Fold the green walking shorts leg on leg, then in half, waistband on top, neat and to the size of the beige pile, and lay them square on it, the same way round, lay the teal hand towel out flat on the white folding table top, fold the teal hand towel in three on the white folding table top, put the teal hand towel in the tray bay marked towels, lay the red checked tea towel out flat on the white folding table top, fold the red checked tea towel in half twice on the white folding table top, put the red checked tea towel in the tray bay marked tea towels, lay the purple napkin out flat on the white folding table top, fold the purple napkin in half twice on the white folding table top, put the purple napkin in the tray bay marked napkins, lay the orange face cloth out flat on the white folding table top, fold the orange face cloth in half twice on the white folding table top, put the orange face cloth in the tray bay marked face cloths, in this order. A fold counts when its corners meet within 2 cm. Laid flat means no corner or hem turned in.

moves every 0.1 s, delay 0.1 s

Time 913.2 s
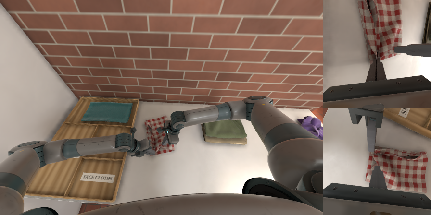C551 R502686322475597494478500597000e601600326 L485691310546588510586453520002e373617282 E493551

R515519494501500496500
R514520495501500495500
R514519495501500495500
R512514496501500495500
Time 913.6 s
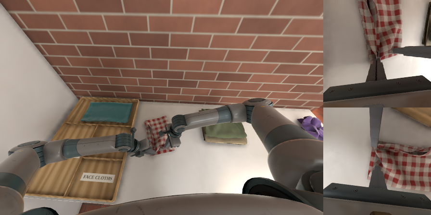C551 R506692320480598495477500597000e601602325 L484691310546588510586453520002e373617282 E493551

R512508497 L500499499
R512504497
R513502497
R514500496
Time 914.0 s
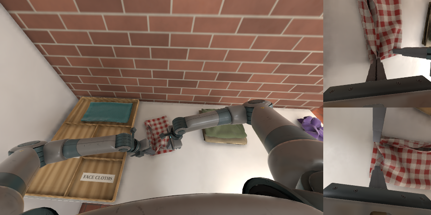C551 R510694319483598496478500597000e602603324 L485691310546588510586453520002e373617282 E493551

R515499495
R515499494
R514499493
R513499494
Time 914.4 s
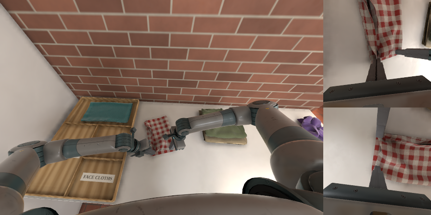C551 R514694318483598496478500597000e606602322 L484691310546588510586453520002e373617282 E493551

R511500495
hold
R504500498
hold
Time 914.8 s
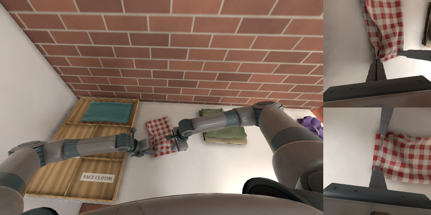C551 R516694317483598496478500597000e609601321 L484691310546588510586453520002e372617282 E493551

R501499499
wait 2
R503492499500499501500 L503500497499499503500
R505484499500497503500 L506501495498497505500e514504511
R503481498499496505500 L509502494498496508500
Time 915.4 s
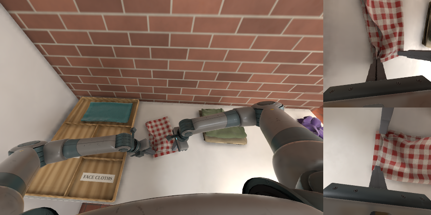C551 R517694317483598496477500597000e609601321 L485691310545589510586454520002e373617282 E493551

R496482498498496507500 L509504495498495510500
R481487497498497508500 L508507496498497509500
R468492496498498509500e489502507 L507509497499498507500
R468499496498499507500e485507507 L504508498499499504500
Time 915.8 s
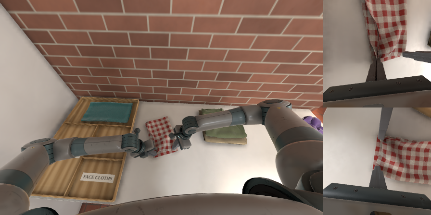C551 R515688317476597493473500596000e611598321 L487692308536593510590463525002e381621288 E493551

R476506496e487508504 L502506499
R487513496499500503500
R493517496
R499515497500500501500
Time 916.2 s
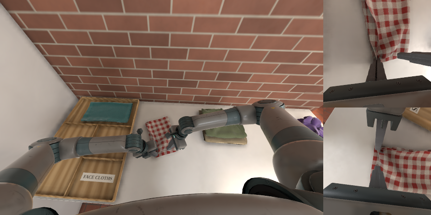C551 R508690316471595491473500596000e609601321 L488694308534594509590465526003e383621288 E493551

R502510498501500499500
R505504499 L500502499
R508501499501500498500
R512499498
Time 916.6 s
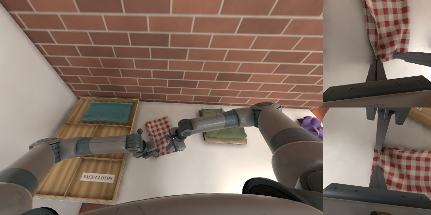C551 R508694315471595492473500596000e608603320 L488694308533594509590465526003e383621288 E493551

R515499498500500498500
R516499498
R514500498
R510500499501500499500
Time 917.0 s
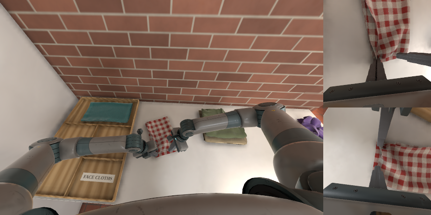C551 R512694315473596492473500596000e611602319 L488694308533594509590465526003e383621288 E493551

hold
hold
hold
hold
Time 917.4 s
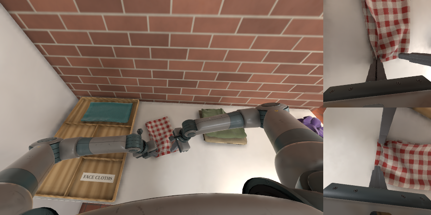C551 R515694315473596493473500596000e612601318 L488694308533594509590465526003e383621288 E493551

L498499499500500501514
L496495499500500501525
L491492497499500504500
L484490495498500508500
L477492494497500512500
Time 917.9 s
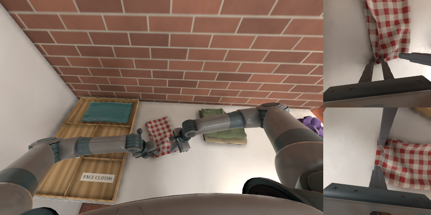C551 R514694315473596493473500596000e612601318 L487693308532594509591467526028e382621288 E493551

R500498499500500499514 L472495493496500514500
R502494499501500497512 L474494494496500513500
R505487501502500493524 L480488494496500511505e504487517
R512472503503500490500 L486475496497500510500
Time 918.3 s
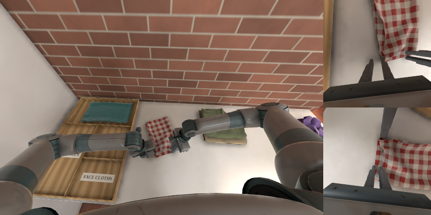C551 R515694315474596493473500596012e612601319 L480691306520598506594479527028e383618291 E493551

R518459506503500488514 L490462497498500509500
R520454507503500489500 L493457497498500508500
R518459506502500491500 L495459496498501506500
R513472504 L497471496
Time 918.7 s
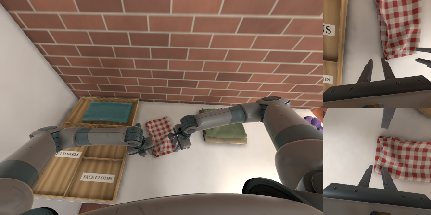C551 R520681317486599496473500596034e611593323 L476680305509600503596490528033e385612299 E493551

R507484502 L498484498499500502505
hold
R500497499500500499500
L500499499500500500497
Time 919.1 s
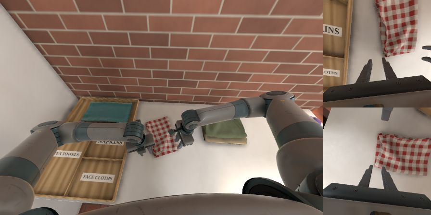C551 R522676318489599497473500596034e612590324 L475675305507600502596493527038e386610301 E493551

hold
hold
hold
R495505503500499501500e496499503 L508504502
R489511507499499502500 L517510505500499500503
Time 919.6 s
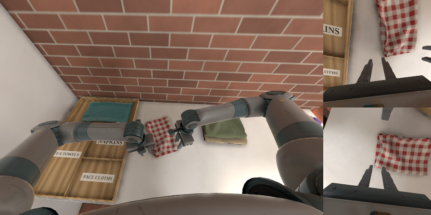C551 R522676318490599497473500596034e611590325 L475674305507600502596493527035e386610301 E493551

R484518511499498504500 L525518509500498500500
R482524513499498505500 L528523511
R484527510499498505500 L524526509500498500500e524513504
R489528506 L518526506
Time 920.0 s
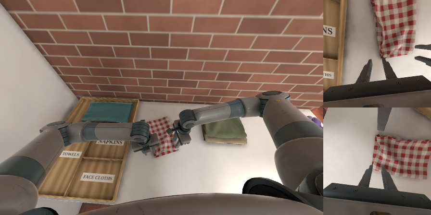C551 R518682321486599495471501596034e608593325 L483680308507600501595493529038e394615303 E493551

R494527502500499502500 L511526502501499500500
R498526499 L507524501
R498522499 L504521501
R498517499 L503517500
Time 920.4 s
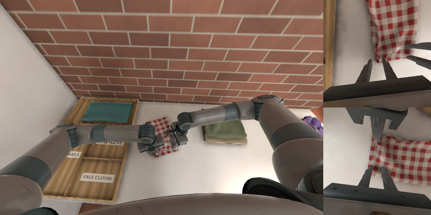C551 R516691322484599494470501595034e607598324 L486688309506600502595493530038e398618302 E493551

hold
R498504499 L500505499
hold
hold
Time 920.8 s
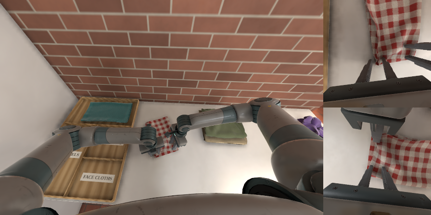C551 R515694322484599495470500595034e606599324 L487692309507600502595493530038e398619301 E493551

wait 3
R500501499 L500502499
R500503499 L499504499500500500492
L498505498
L496503498500500500492
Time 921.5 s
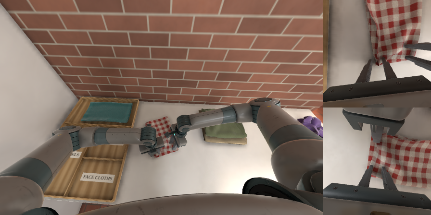C551 R515694322484599495470500595034e606599324 L487693309507600502595493530029e398620301 E493551

L494501497
L493499496500500500492
L493499495
L493499495500500500493
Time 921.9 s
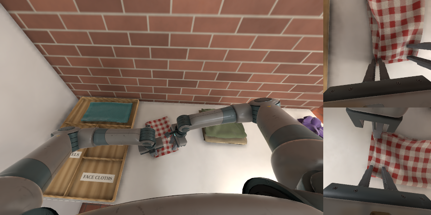C551 R515694323484599495470500595034e606599324 L485693309507600502595493530013e397620300 E493551

L494500496
L494500497500500500504
hold
hold
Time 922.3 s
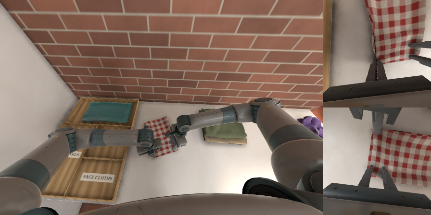C551 R515694323484599495470500595034e606599324 L484693308507600502595493530005e395620299 E493551

L499500499500500500497
hold
L498500499
hold
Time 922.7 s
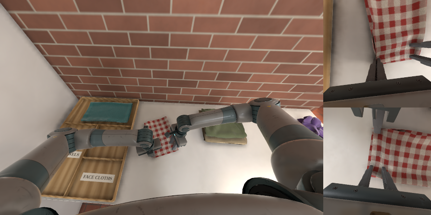C551 R515694323484599495470500595034e606599324 L483693308507600502595493530003e394620299 E493551

hold
hold
R499500499 L498498498500500499500
R498498499 L497497498501500497500
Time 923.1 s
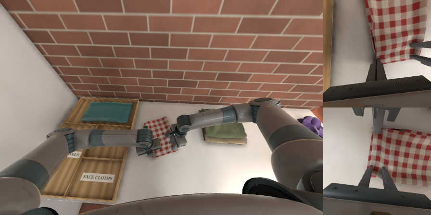C551 R515694323484599495470500595034e606599324 L483694308507600502595493530003e394620298 E493551

R497495499 L498495498501500495500
R496493498 L499494499502500494500e486496495
R495493498 L502495500502500493500e486496494
R495495498 L505496502503500491500e486498492
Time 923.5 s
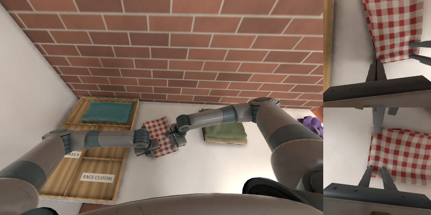C551 R514693322484599495470500595034e605599324 L483692307513599504595487530003e390619296 E493551

R495497498 L509497503503500490500e488500491
R495499498 L512498504504500490500
R495499498 L513498503503500491500
R496499498 L512499502502500493500
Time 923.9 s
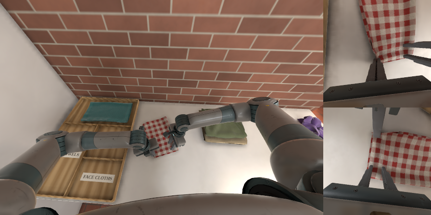C551 R513692322484599495470500595034e604599325 L485691308521598506593478529003e387619294 E493551

L508499501502500495500
hold
R499500499
hold
